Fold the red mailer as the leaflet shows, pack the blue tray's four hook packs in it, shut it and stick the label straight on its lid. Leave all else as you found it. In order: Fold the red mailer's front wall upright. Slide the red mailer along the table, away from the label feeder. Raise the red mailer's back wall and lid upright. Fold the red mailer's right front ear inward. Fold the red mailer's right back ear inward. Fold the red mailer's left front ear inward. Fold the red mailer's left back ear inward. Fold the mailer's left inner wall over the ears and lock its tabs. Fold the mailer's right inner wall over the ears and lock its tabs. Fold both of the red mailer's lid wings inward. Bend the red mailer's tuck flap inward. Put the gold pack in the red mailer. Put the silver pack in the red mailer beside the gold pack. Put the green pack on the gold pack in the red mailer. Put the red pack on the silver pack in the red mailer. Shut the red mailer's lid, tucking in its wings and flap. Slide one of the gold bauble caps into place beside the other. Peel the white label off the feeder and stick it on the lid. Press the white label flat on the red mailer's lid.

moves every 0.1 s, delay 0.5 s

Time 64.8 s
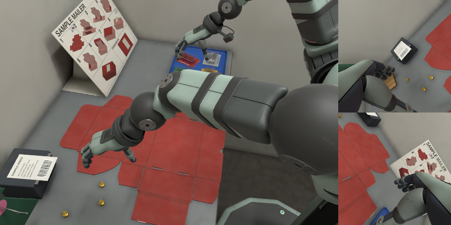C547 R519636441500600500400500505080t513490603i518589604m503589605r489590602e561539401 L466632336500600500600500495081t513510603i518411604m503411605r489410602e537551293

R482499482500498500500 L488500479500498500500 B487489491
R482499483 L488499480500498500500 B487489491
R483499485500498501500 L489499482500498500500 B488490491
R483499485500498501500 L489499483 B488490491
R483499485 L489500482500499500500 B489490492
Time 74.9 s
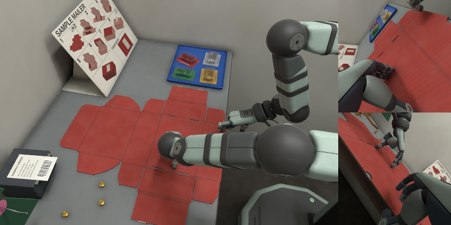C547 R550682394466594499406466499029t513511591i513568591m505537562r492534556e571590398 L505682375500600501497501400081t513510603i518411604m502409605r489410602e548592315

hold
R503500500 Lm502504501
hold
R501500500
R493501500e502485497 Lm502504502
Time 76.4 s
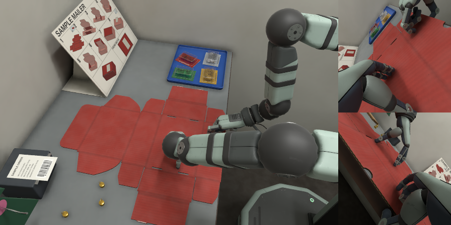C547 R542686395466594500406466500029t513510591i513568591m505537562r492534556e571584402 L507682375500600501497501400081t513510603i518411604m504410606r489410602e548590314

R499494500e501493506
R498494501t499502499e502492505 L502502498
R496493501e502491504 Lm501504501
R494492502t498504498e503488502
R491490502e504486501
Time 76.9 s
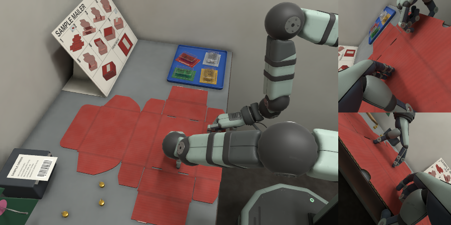C547 R542685395466594500406466500029t513510591i513568591m505537562r492534556e571582407 L508682375500600501497501400081t513510603i518411604m503410605r489410602e548590314

R492492501t496506497
R496496500t497506497
Rt498503498
Rt499502498
R500498500
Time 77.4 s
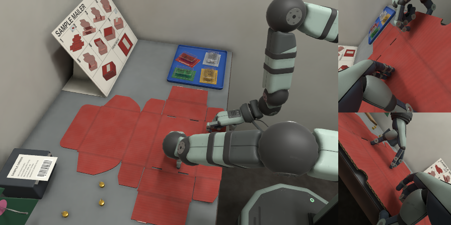C547 R540682396466594500406466500031t515509592i513568591m505537562r492534556e572578410 L508681375500600501497501400081t513510603i518411604m503410605r489410602e548590314

R497493501t499500499 L502505498
R494487502 L502506497
R492484501500500499500t500499499 Lm501505502
R491483501500500498500t500499499 L503506497m501505502
R490485501500500496500
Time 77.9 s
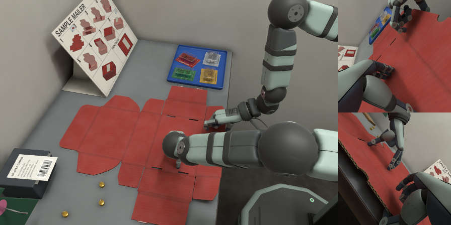C547 R539681396466594500406466500026t512514590i513568591m505537562r492534556e573577410 L507681375500600501497501400081t513511603i518411604m503410605r489410602e548590314

R488487501500500493500t500499499 L503506498498500499500
R487489501500500491500
R487490501500500491500t501499499
R486492501499500492500 L503506497t499500500
R484493502499500492500t501500499 Lm501505502
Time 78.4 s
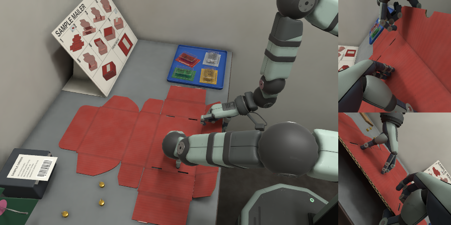C547 R535674397469595500405469500027t512512590i513568591m505537562r492534556e576568409 L507681375499600502497502400081t513510603i518411604m503410605r489410602e548590314

R483495503500500491500
R482497503500500491500 Lm502506502
R483499503500500492500 Lm502506501
R485500502500500492500
R487502503500500492500t500501499 Lt501500500
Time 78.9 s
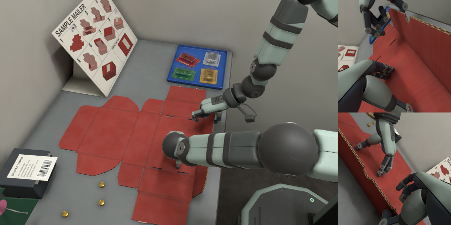C547 R528670398483599500401483500029t513511591i513568591m505537562r492534556e580561412 L507682375499600502497502400081t512511603i518411604m503410605r489410602e548590314

R488503504500500493500
R493502503500500495500
hold
hold
Rt499501499
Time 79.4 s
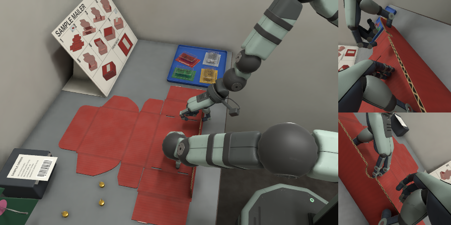C547 R520671399499600500400499500029t513511591i513568591m505537562r492534556e579562414 L507682375499600502497502400081t512510603i518411604m503410605r489410602e548590314

R501500501 Lm502507501
R506499500500500502500t498501499
R511498499500500505500t498501499
R513498499500499506500
R514499499500499505500
R515500498500499505500
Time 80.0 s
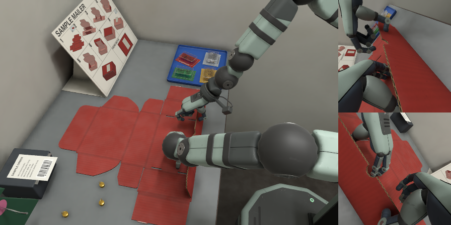C547 R519671400503600500400503499029t514511590i513568591m505537562r492534556e579563414 L507682375499600502497502400081t513511603i518411604m503410605r489410602e548590314

R516500497500500505500
R517500497500500505500
R516500498500500505500 Lm502507502
R510500498500500504500t500499500
R504500499t501499500
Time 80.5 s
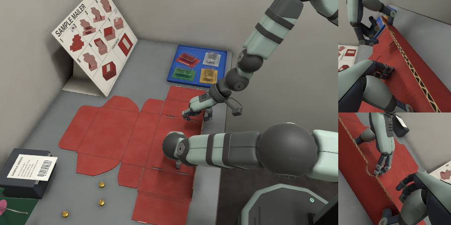C547 R525670399493600500400493498027t513512590i513568591m505537562r492534556e580561414 L507682375499600502497502400081t513511603i518411604m503410605r489410602e548590314

hold
hold
hold
hold
hold
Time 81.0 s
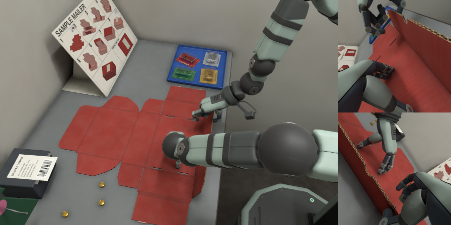C547 R530670398486599500401486498028t512512590i513568591m505537562r492534556e581560412 L507682375499600502497502400081t513511603i518411604m503410605r489410602e548590314

R500500500
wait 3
L500499500498500499500
L495495501498499499500
L488495502
L484496503m499498499
R501499499 L482498504m498495499
L482499504m498494499
L489502503m499496499
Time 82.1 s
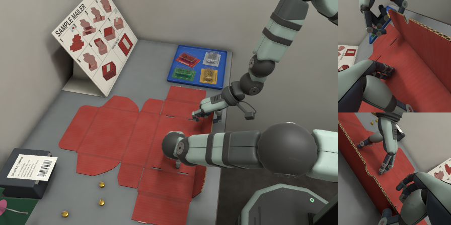C547 R530671398486599500401486498028t513512590i513568591m505537562r492534556e581560412 L506681375500600501498501400081t513511603i518411604m505415607r489410602e548591314

L496505501
L500505500
L501504499
hold
L502504499
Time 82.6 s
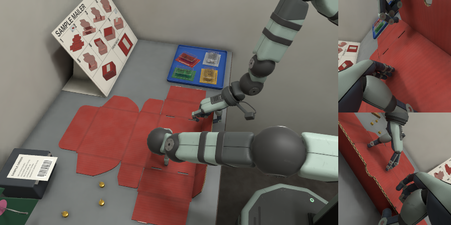C547 R530671398486599500401486498028t513512590i513568591m505537562r492534556e581560412 L497681377501600500498500400081t513510603i518411604m503411606r489410602e548599319

R500500501 Lm499500501
hold
R499500501500500499500 Lt499500500
R490499501500500497500
R481499502500500495500 Lm498500501
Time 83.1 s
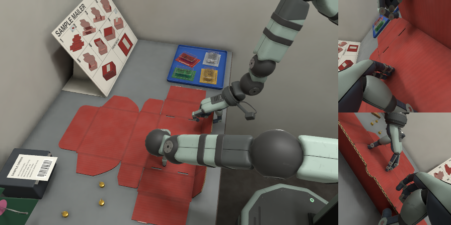C547 R530671398486599500401486498028t513512590i513568591m505537562r492534556e581560412 L496682377500600501498501400081t513510603i518411604m504410605r489410602e548601319

R478498503500500494500
R479499504500500493500
R478500505500500492500
R478502506500500491500
R480505505500500491500
R482509503500500491500 Lm501503501
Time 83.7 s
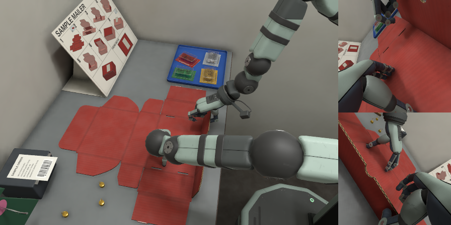C547 R525671399492600500400492498028t513511590i513568591m505537562r492534556e580561413 L496682377500600502498502400081t513510603i518411604m504410605r489410602e548601319

R484511502500500492500 Lm502504501
R487511502500500493500 Lt501500500
R492508501500500495500 Lm503504501
Lm503505501
Lm503505501
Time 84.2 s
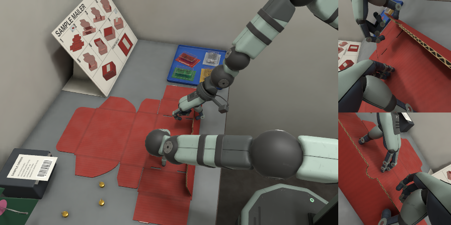C547 R515672401508600500400508498029t513510591i513568591m505537562r492534556e577567414 L496682377500600502498502400081t512510603i518411604m501408605r489410602e548601319

R500501500t499502500 Lm503506501
Lm503506501
hold
R501501500
R507495499500500505500t499503499 Lm502506501
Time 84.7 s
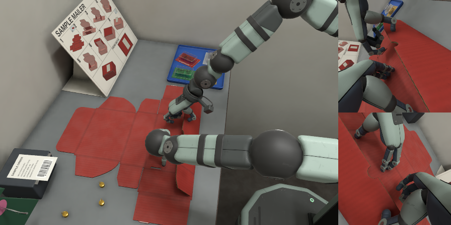C547 R510676402517598500402517498029t513510591i513568591m505537562r492534556e574572414 L496682377500600501498501400081t513511603i518411604m502408605r489410602e548601319

R515489497500500510500
R521488496500500512500 Lm502506502
R524490495500500512500 Lt499500500
R525494495500500511500
R524497496500500510500
R520499497500500507500t501499500 Lm501506501
R516501498500500505500
